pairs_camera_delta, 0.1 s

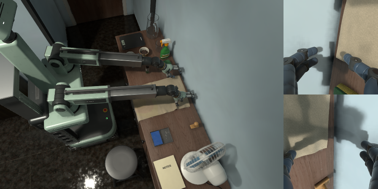R 339 44 1386, 61 30 74, 76 -49 -42, 126, tips 0 -78 143, 12 67 147, -12 67 147. L 283 -168 1485, 75 30 59, -64 56 53, 51, tips 0 35 145, 12 -33 147, -12 -33 146. Camera 2134, 0 -45 -89

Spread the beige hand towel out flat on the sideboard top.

R: position x=-4 y=-8 z=-10 rotation rx=-1.1 ry=-1.2 rz=-1.6 grip=-5 thumb thumb_x=+0 thumb_y=+8 thumb_z=+3 index index_x=+0 index_y=+0 index_z=+0 middle middle_x=+0 middle_y=+1 middle_z=-1 | L: position x=-10 y=-11 z=-20 rotation rx=-0.1 ry=-0.5 rz=+0.2 grip=-1 thumb thumb_x=+0 thumb_y=+1 thumb_z=+0 index index_x=+0 index_y=+0 index_z=+0 middle middle_x=+0 middle_y=+0 middle_z=+0
